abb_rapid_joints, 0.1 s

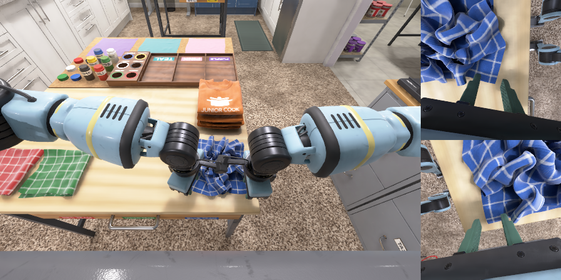R joints 115 33 -106 123 75 -77 0, 389 -112 788, 3 0 -100, 100 3 3, 38. L joints 118 22 -109 115 78 -73 -16, 402 56 787, 3 -1 -100, -93 36 -4, 38. Torso joints 375. Base. Head 0 53. Camera 200 0 1269, 60 0 -80, 0 -100 0
T_ROB_R: MoveAbsJ [114.7,33.1,-106.0,122.6,74.7,-76.8,0.4], vmax, fine, tool0;
T_ROB_R: g_MoveTo 37.8;
T_ROB_L: MoveAbsJ [117.9,22.5,-108.8,115.3,78.2,-72.6,-16.2], vmax, fine, tool0;
T_ROB_L: g_MoveTo 38.2;
Set_torso [375.5];
Set_base [0.0,0.0,0.0];
Set_head [0.0,52.8];

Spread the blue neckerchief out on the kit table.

T_ROB_R: MoveAbsJ [113.2,32.8,-106.9,121.7,72.9,-75.8,0.3], vmax, fine, tool0;
T_ROB_L: MoveAbsJ [116.9,21.8,-110.2,114.2,77.0,-71.3,-16.1], vmax, fine, tool0;
Set_torso [377.3];
Set_base [0.0,0.2,0.0];
